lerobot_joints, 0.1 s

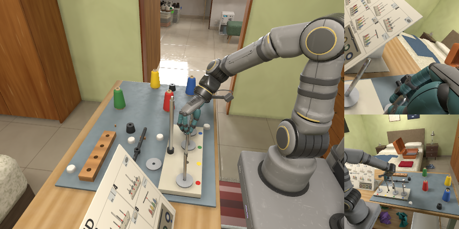R joints 81 1 41 129 53 61 -103, 363 -84 176, 0 23 -97, 83 55 12, 2, tips 13 31 104, 19 46 106, 4 45 105. Torso joints 530. Base. Camera 364 497 662, 8 -80 -59, -99 -11 3
{"j1.pos": 81.3, "j2.pos": 1.2, "j3.pos": 40.5, "j4.pos": 129.3, "j5.pos": 53.5, "j6.pos": 60.7, "j7.pos": -103.5, "grip.pos": 2, "thumb_x.pos": 12.7, "thumb_y.pos": 31.1, "thumb_z.pos": 104.1, "index_x.pos": 18.8, "index_y.pos": 45.7, "index_z.pos": 105.5, "middle_x.pos": 3.6, "middle_y.pos": 45.1, "middle_z.pos": 105.5, "t1.pos": 530.0, "forward.pos": 0.0, "left.pos": 0.0, "turn_left.pos": 0.0}

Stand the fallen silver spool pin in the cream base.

{"j1.pos": 81.1, "j2.pos": 0.3, "j3.pos": 40.6, "j4.pos": 130.9, "j5.pos": 54.5, "j6.pos": 60.2, "j7.pos": -104.4, "grip.pos": 0, "thumb_x.pos": 13.7, "thumb_y.pos": 40.6, "thumb_z.pos": 101.0, "index_x.pos": 17.8, "index_y.pos": 39.8, "index_z.pos": 103.4, "middle_x.pos": 3.9, "middle_y.pos": 41.3, "middle_z.pos": 103.7, "t1.pos": 530.0, "forward.pos": 0.0, "left.pos": 0.0, "turn_left.pos": 0.0}
